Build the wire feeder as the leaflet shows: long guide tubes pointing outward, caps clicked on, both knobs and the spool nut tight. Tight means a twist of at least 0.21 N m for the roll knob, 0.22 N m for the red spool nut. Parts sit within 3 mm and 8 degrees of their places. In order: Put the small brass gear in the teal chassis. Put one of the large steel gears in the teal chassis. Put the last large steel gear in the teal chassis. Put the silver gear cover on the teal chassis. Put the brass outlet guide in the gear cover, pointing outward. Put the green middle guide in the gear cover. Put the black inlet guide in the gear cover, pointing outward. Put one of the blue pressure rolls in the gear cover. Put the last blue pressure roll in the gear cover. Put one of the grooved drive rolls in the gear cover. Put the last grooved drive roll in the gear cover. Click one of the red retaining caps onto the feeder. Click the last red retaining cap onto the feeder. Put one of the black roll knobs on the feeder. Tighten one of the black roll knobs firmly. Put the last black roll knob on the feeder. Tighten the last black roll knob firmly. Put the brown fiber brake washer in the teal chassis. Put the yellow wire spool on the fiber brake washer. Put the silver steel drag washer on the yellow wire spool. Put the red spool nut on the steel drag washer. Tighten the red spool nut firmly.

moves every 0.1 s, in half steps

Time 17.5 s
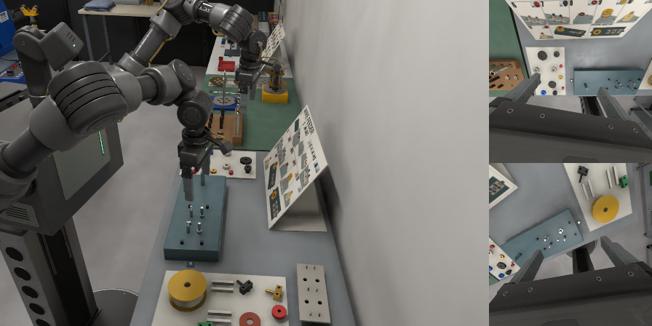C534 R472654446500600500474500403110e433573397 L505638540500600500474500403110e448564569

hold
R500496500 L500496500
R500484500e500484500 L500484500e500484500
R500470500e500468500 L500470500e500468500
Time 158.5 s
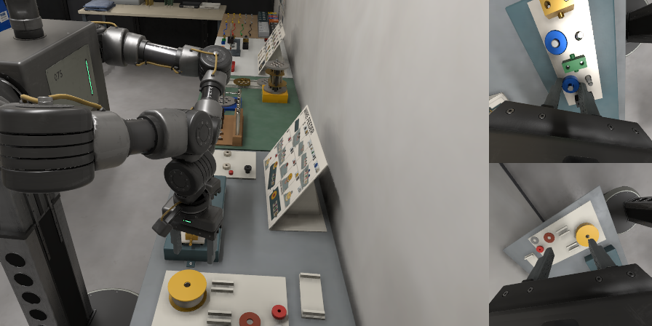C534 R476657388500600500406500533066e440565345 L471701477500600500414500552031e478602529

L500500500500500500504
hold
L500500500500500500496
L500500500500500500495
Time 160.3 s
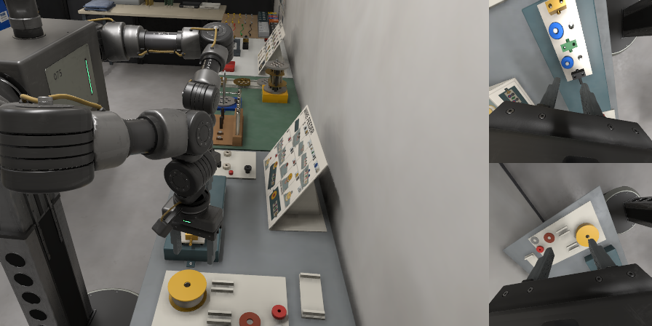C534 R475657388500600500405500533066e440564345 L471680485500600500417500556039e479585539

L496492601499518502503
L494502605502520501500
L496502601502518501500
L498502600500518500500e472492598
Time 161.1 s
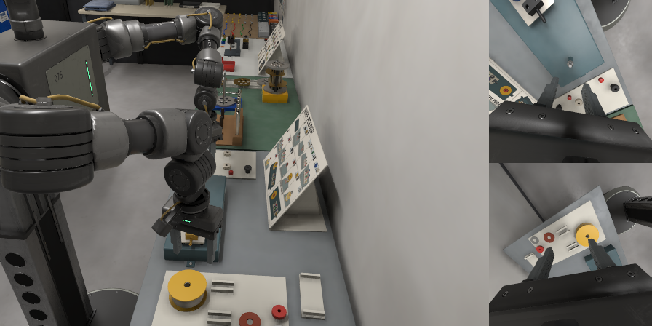C534 R475656389500600500406500533066e439565345 L471681528500600499434500575045e468584582

L523522599502510501500e453508577
L524522598500510500500
L525520596500510500500
L524522598500510500500
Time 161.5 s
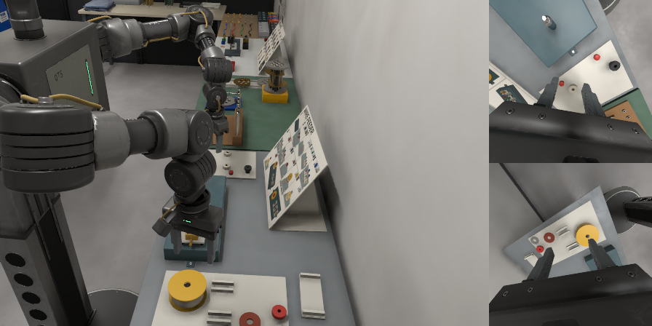C534 R476657388500600500406500533066e439565345 L477686549499600500439500580045e457587598

L525520596501510498500e456504547
L525520596501510498500
L525520594501510498500
L525522594500510500500
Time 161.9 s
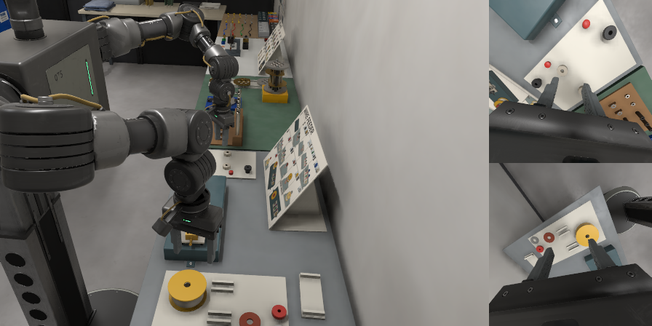C534 R476656389500600500405500533066e439565345 L482690569500600500446500584045e448588608

L523526593500510500500e469522526
L521540580501508498500
L515554565503506499500
L510560541
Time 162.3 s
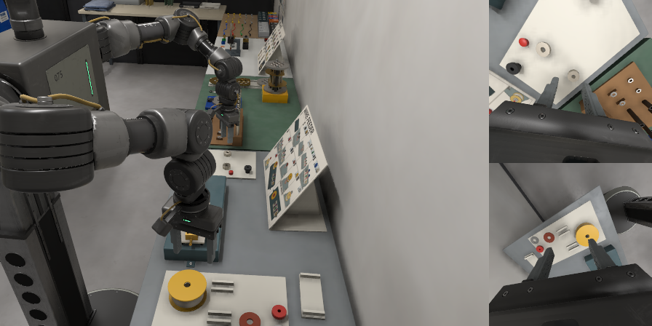C534 R475656389500600500406500533066e439565345 L487698587500600500451500587045e444593611

L505558518
L501550503
L501540498
L499532497
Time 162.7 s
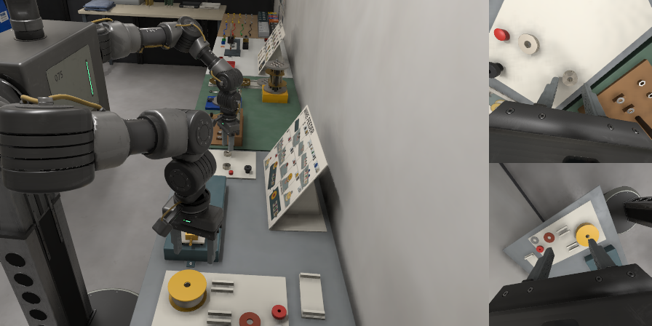C534 R476657388500600500406500533066e439565345 L487709589500600500451499587045e446599609

L498526499
L500522500
L500518500
L501514498
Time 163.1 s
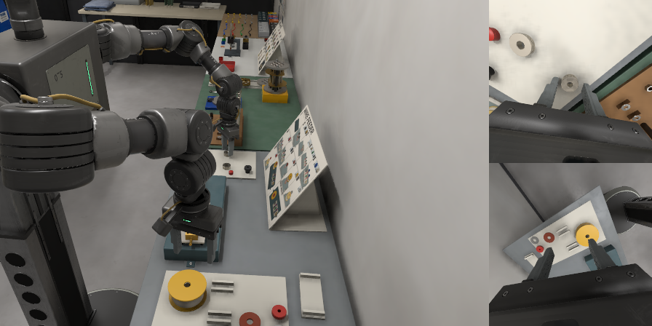C534 R476656389500600500405500533066e439565345 L487714589500600500451500587045e447603608

L501510498
hold
hold
hold
hold
